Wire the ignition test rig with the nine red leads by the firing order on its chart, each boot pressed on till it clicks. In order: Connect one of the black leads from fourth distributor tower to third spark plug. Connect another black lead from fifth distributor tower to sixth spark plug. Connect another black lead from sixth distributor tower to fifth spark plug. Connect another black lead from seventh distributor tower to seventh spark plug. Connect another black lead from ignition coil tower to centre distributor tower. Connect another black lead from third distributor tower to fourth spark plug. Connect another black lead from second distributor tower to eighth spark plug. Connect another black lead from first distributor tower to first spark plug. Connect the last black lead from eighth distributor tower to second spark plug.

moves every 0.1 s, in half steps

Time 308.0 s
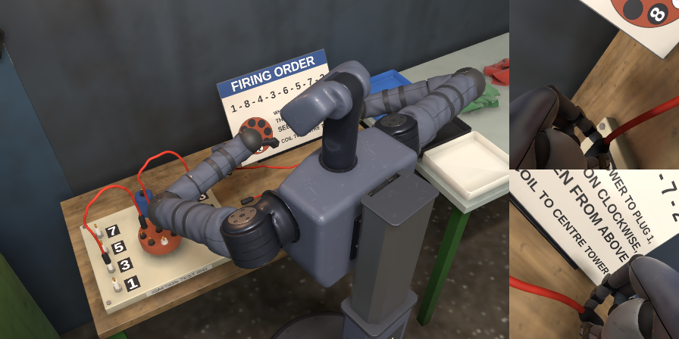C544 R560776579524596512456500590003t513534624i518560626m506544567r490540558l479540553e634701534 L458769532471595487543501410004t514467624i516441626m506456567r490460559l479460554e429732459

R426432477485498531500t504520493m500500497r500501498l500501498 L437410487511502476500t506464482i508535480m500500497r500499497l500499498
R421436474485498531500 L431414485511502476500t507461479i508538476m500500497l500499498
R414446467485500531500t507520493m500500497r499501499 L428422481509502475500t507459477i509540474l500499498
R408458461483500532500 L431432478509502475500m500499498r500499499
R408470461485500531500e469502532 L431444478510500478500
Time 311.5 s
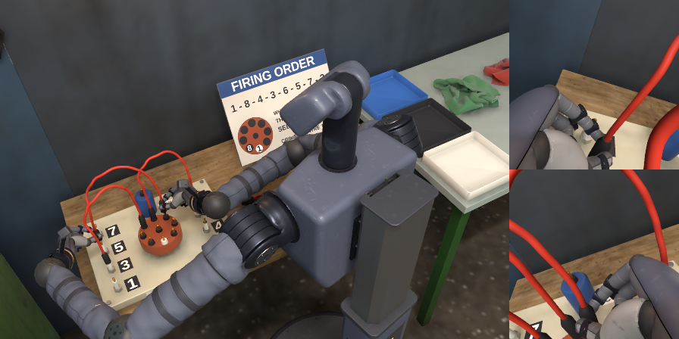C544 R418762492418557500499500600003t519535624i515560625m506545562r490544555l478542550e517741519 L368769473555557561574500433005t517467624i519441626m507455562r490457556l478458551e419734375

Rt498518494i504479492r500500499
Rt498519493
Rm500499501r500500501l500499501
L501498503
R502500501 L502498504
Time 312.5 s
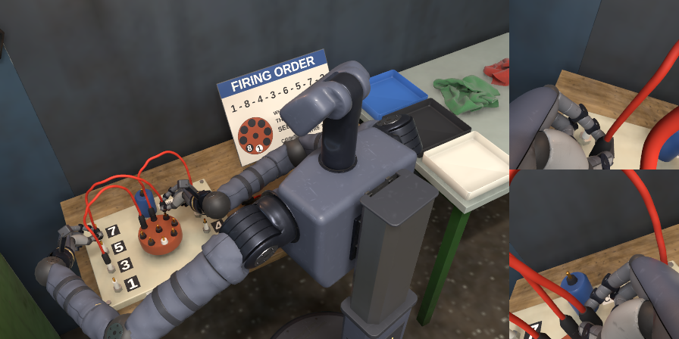C544 R418762492418557500499500600004t514534624i518560626m506545562r490544556l478542551e517742519 L369769473555557561574500433005t519467624i520441626m507455562r490457556l478458551e419734375

hold
hold
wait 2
Rt505520493 L501500498
hold
hold
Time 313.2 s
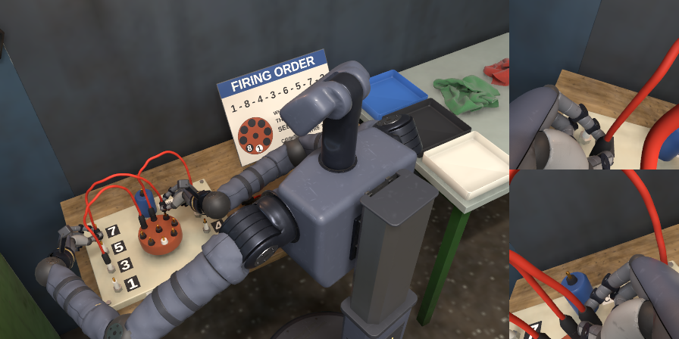C544 R418762492418557500499500600004t516534624i518560626m506545562r490544556l478542550e517742520 L369769473555557561574500433005t519467624i520441626m507455562r490457556l478458551e419734375

hold
hold
R498504499497500501500 L499504497498500503500
R498510499496500502500 L499510494495500504500
R498514499 L499514494
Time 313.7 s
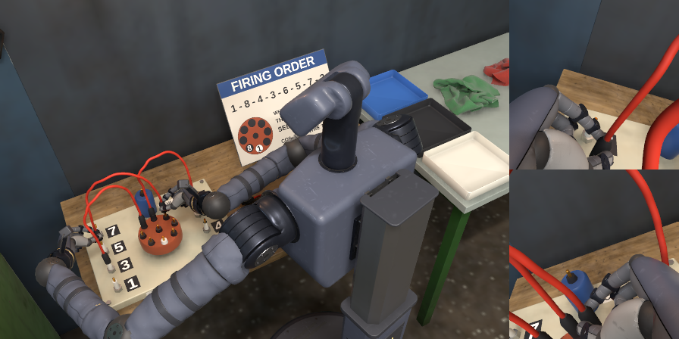C544 R418763492418557499499501600004t516534624i518560626m506545562r490544556l478542550e517742519 L368770472554559560574500433005t519467624i520441626m507455562r490457556l478458551e419734374

R500516500 L501516498
R500516500e508520488 L503516499
R500518500e510524485 L503516499
R500522500t505522491i502477490 L504522501
R500524500t505527489i503473488 L504526501t504479492i500523490
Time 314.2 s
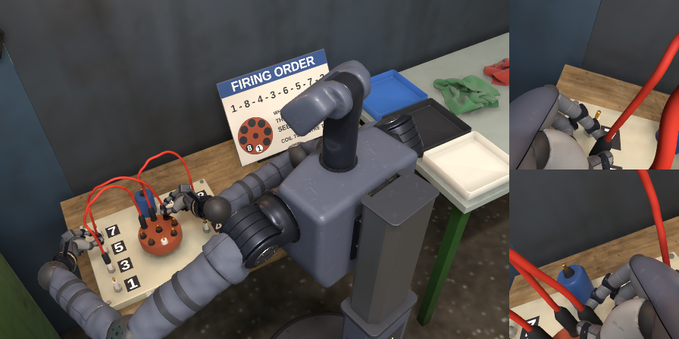C544 R418767492417556499499501600004t517534624i517560626m506545562r490544556l478542550e519746517 L369774472554559560574501433004t519467624i520440626m507455562r490457556l478458551e420736375

R500528500t505530486i505469484 L503530499t504474489i501528487
R497532498t504534483i507466482 L504536498t504471487i504531485
R495530497t502537480i508463479 L505534496t502467484i507533483
R495526497498500496500t501540477i509460475 Lt501464481i508537479
R495518497t500540477 L504520498t501462478i509541474
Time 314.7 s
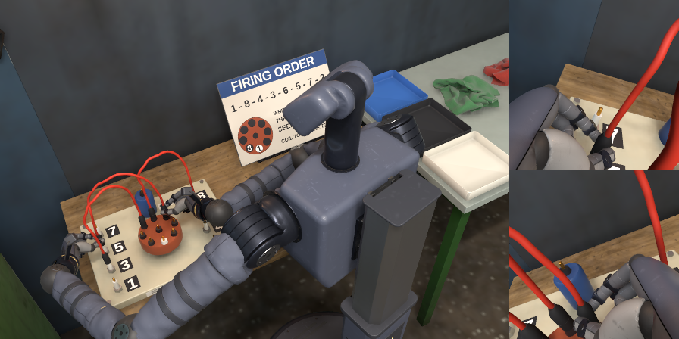C544 R418769493416555499500500600002t522536623i516560625m506545562r490544556l478542550e520748516 L369776472553559561575502434003t522465623i516440626m507455562r490457556l478458551e421738377

R493510496 L504510498t499462478i509542473
R492504497 L504506498t499462479
R494500498 L502502497t500463479
L501502498
hold
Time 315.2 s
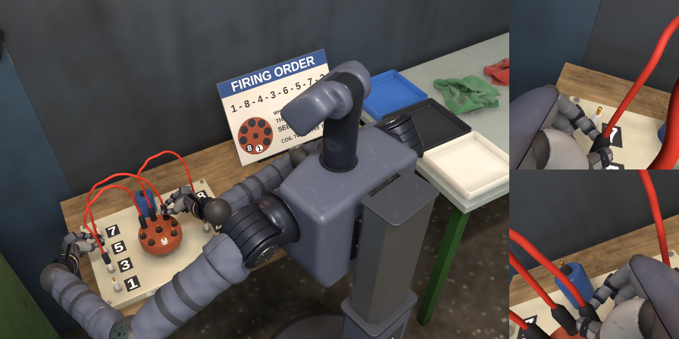C544 R418768492417556499500501600002t519536623i515562625m507545562r490544556l478542550e519747516 L369776472553559560575501433002t520464623i515439625m507455562r490457556l478458551e420737376

R497502498
hold
R497502501 L501504498
Le505510503
Le513528509
Le519540515
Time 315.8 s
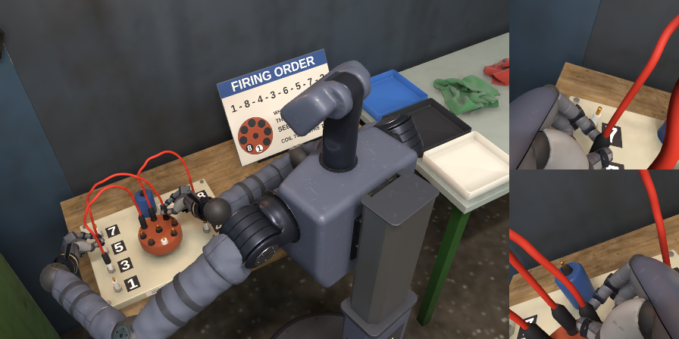C544 R418768492417556499500501600002t519536623i515562625m507545562r490544556l478542550e519747516 L369776472553559560575501433002t520464623i515439625m507455562r490457556l478458551e422740377

Rt504538478 Le521542519
Le522542524
Lt503464479e522542529
Rt503529486i506468485 Lt502473488i507533484e520538528
R498502499t501509497i502490497 Lt500492497i501510497
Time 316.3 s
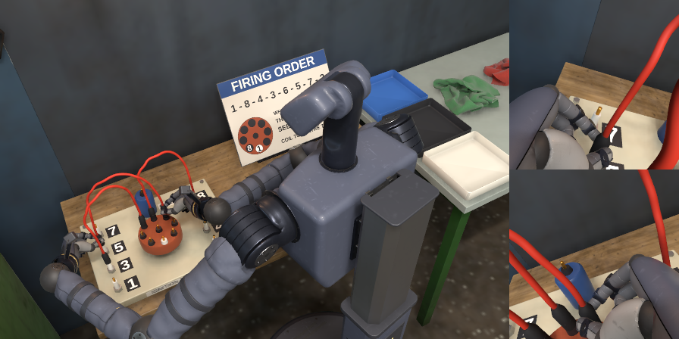C544 R418768492417556499500501600002t519536623i515562625m506545562r490544556l478542550e520747516 L369776472553559560575501433002t520464623i515439626m507455562r490457556l478458551e427751383

R503500499t500499500i500501500 L499500497t500501500i500499500
R516494498t499498500i499502500e505496511 L494492487t500502500i500498500
R534486499t499498500i499503500e514498522 L487480472499500502500t500503500i500497500
R558480503499498497500t500496500i500504500m500500501e530502534 L488464453498502503500t500505500i500497500m500500501
R581482508501496496500t498492501i500504500m500500502r500500503l500499501e545506544 L499456437494504506500t498508501i500495500m500500502r500500503l500501501
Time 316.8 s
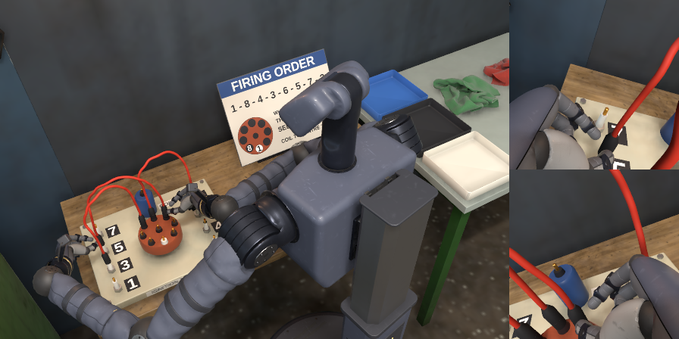C544 R425766492418557498499501600008t519532624i515566626m506545562r490544556l478542550e523748521 L367772466553560559574500433009t520468623i515435626m507455562r490457556l478458551e426749380

R596490518503494492500i500503500m500499507r500499504l501498505e560506554 L521456425489506509500t496506501m500501507r500501504l501502505
R604500528502490489500t497495501r500497507l501497505e574502561 L545464424487510513500t496504501r500502507l500501504e528478425
R602502541501486484500t498498500m500500503r500498504l500499506e585492571 L567474439486512514500m500500506r500501504l501501506
R597504557503484481500m500499504e592478575 L581486460485514516500m500500502r500500503
R591506570505482477500r500500502l500500503e599464575 L590494488482516519500m500500502r500500502l501501504
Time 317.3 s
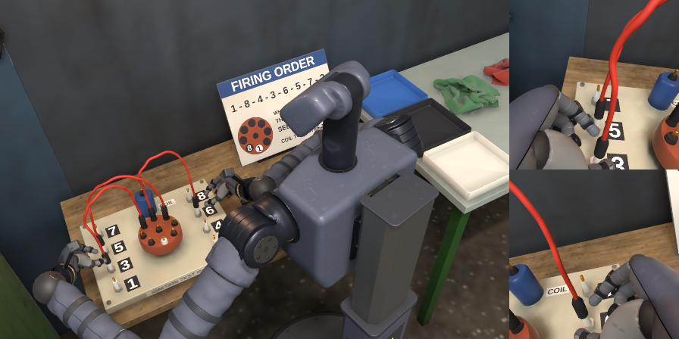C544 R452765501426566492489500599016t516525624i515569626m507544569r490541562l478539558e543746538 L380764449549574546568501427017t516475624i515431626m507456570r490458563l479461558e435743361

R589508576505480474500m500499504e607454571 L592500510482518519500t499500500m500500502l500500502
R584512575504480472500r500500502e608448562 L589498533482520519500r500501501l500500501
R582516571505480470500m500501502r500500502e604444550 L586494547484520521500m500500502r500501501
R580516567508480469500e599440539 L580492560487522520500m500500502
R583516567509482468500r500499501e594440529 L579492569487522520500r500500501
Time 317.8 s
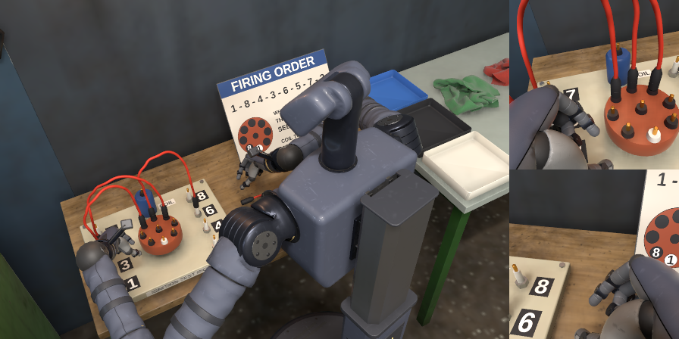C544 R476770521448584484470500596016t516525624i515569626m507543574r490541565l478539559e572732554 L403764457540588526554500416017t515475624i515431626m507456573r490460565l479461559e436739357

R583512567510484466500e588440520 L578492574487522523500r500500501
R583508570512486467500e579440511 L582496576488520526500e445474547
R581502570513488466500e570442506 L583502574487518527500e450504568
R579498572515490467500e564448502 L583506570488514528500e467540586
R581498566515492467500 L586510566490512529500e484564600
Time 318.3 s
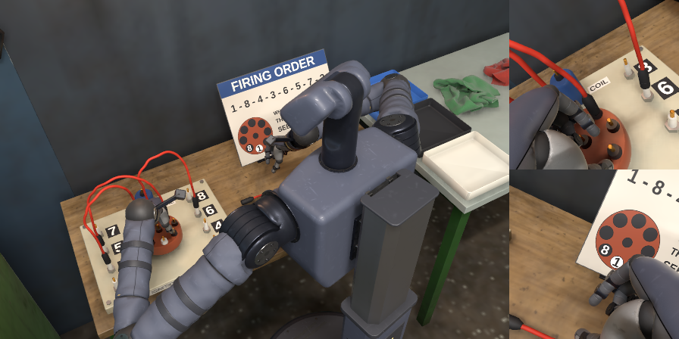C544 R499772540478597491459500591016t515525624i515569626m507544574r490540566l478539559e593716556 L425764476520598508538499407017t515475624i515431626m507456574r490460566l479461560e422737372

R587500557515494467500 L588514563490510529500e497574613
R591504555514496468500 L586518562490508529500
R593508555514498471500 L583520562490504529500
R594514550514498471500 L574522561491500528500
R594520546513498473500 L567524559491500528500
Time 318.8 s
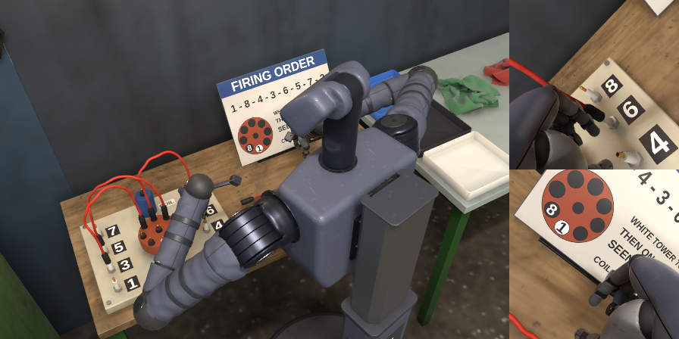C544 R525773556507600504455500589016t515525624i515569626m507544574r490540566l478539559e610709551 L446769493493600498533500406017t515475624i515431626m507456574r490460566l479461560e425755405

R596520540513500473500 L564526559491498528500
R598518536514500476500 L567526561491496528500
R598520536514500476500 L566526560490494527500
R598522536512502474500 L561528560491494525500
R598526534512502474500 L558532560491494525500
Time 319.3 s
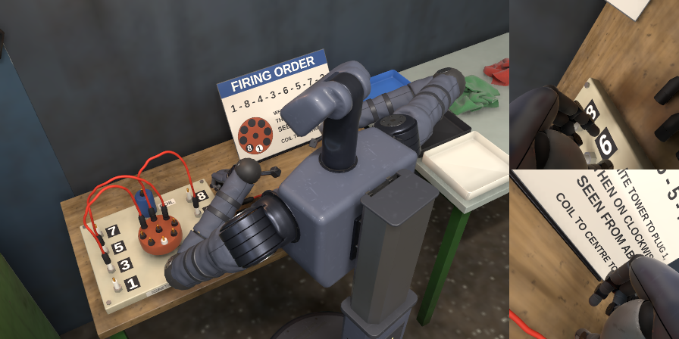C544 R553779567530594515455500589016t515525624i515569626m507544574r490540566l478539559e626706542 L463776509469594488537500407017t515475624i515431626m507456574r490460566l479461560e439761435

R596528532513500477500 L556534556491494525500
R591528529512500479500 L552536551492494523500
R584528525510502481500 L546536547492494519500e554492560
R570526520508502484500 L537534542493496514500e545488551
R557526516506502487500 L530532534494496513500e534484542
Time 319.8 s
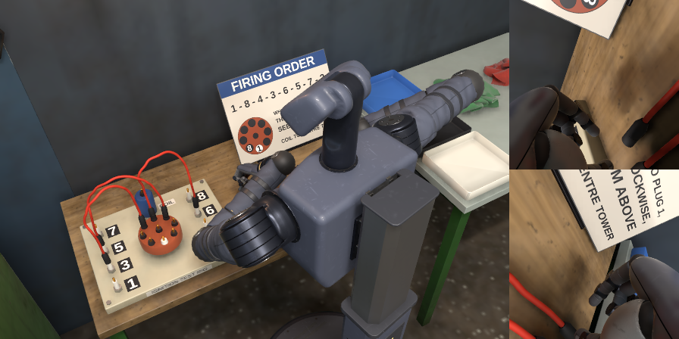C544 R577786575548585524456500590016t515525624i515569626m507544574r490540566l478539559e634703534 L475785523452584477542500409017t515475624i515431626m507456574r490460566l479461560e454760454

R538524511504500491500 L521528523497498508500e521486530
R520520506503500495500 L510522514499498504500e508490517
R508510503 L504514505
hold
hold
